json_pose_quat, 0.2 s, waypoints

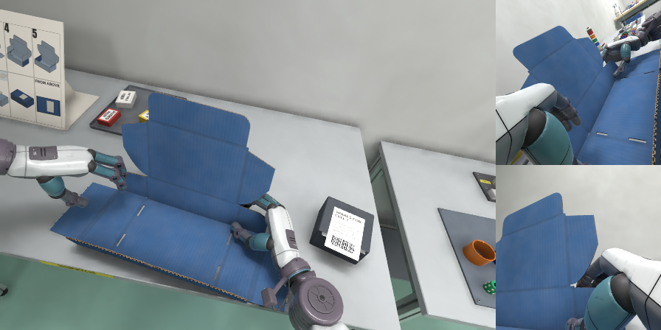R 772 -100 43, 15 84 -53, 85 16 50, 36, tips 22 31 152, 30 87 154, 6 87 154. L 633 191 83, 23 -16 -96, -80 53 -28, 67, tips 22 -17 154, 30 -104 155, 6 -104 154. Base. Camera 454 -207 599, 63 23 -74, 46 -88 13
{"right": {"position": [0.772, -0.100, 0.043], "rotation": [0.182, -0.465, -0.740, -0.451], "gripper": 0.036, "thumb": [0.022, 0.031, 0.152], "index": [0.030, 0.087, 0.154], "middle": [0.006, 0.087, 0.154]}, "left": {"position": [0.633, 0.191, 0.083], "rotation": [0.067, -0.468, 0.872, -0.125], "gripper": 0.067, "thumb": [0.022, -0.017, 0.154], "index": [0.030, -0.104, 0.155], "middle": [0.006, -0.104, 0.154]}, "base": [0.000, 0.000, 0.000]}

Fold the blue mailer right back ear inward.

{"right": {"gripper": 0.041, "thumb": [0.022, 0.026, 0.153], "index": [0.030, 0.090, 0.155], "middle": [0.006, 0.090, 0.155]}, "left": {"position": [0.630, 0.169, 0.080], "rotation": [0.114, -0.448, 0.884, -0.062], "gripper": 0.070, "thumb": [0.022, -0.013, 0.153], "index": [0.030, -0.105, 0.155], "middle": [0.006, -0.103, 0.154]}}
